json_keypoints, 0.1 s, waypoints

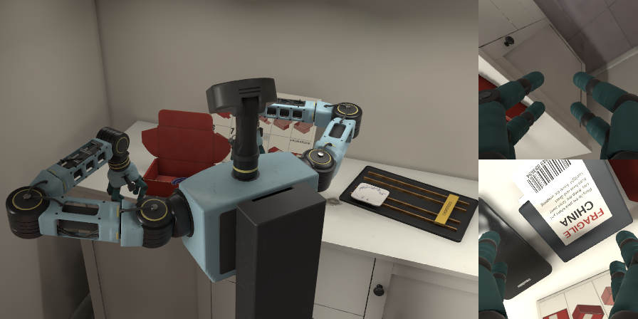R 449 -255 130, 2 0 -100, 98 18 2, 112, tips 19 -66 131, 19 66 131, -19 66 131, -19 -66 131. L 392 191 172, 14 -17 -98, 3 98 -17, 28, tips 19 22 131, 19 -22 131, -19 -23 131, -19 22 131. Base. Camera -848 548 1056, 74 -44 -51, -50 -87 1
{"right": {"points": [447.6, -254.9, 250.4, 384.7, -266.6, 129.4, 514.2, -243.0, 131.5], "thumb": [19.1, -66.4, 131.2], "index": [18.6, 65.8, 130.7], "middle": [-18.6, 66.4, 131.4], "ring": [-18.6, -66.4, 131.3]}, "left": {"points": [375.5, 212.0, 289.2, 392.8, 214.8, 168.1, 391.5, 167.5, 176.3], "thumb": [18.6, 22.3, 130.8], "index": [18.6, -21.9, 130.7], "middle": [-18.6, -22.5, 131.3], "ring": [-18.6, 21.5, 130.9]}, "base": [0.0, 0.0, 0.000]}

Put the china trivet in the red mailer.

{"right": {"points": [398.3, -344.8, 240.7, 332.3, -337.3, 121.1, 462.9, -353.8, 120.4], "thumb": [19.0, -66.4, 131.2], "index": [18.6, 66.4, 130.9], "middle": [-18.6, 66.3, 131.5], "ring": [-18.6, -66.7, 131.4]}, "left": {"points": [376.0, 211.8, 289.1, 393.3, 215.0, 168.0, 392.0, 167.7, 176.0], "thumb": [18.7, 23.2, 130.7], "index": [18.6, -21.9, 130.8], "middle": [-18.6, -22.0, 130.5], "ring": [-18.6, 21.1, 130.7]}, "base": [0.3, -0.3, 0.001]}
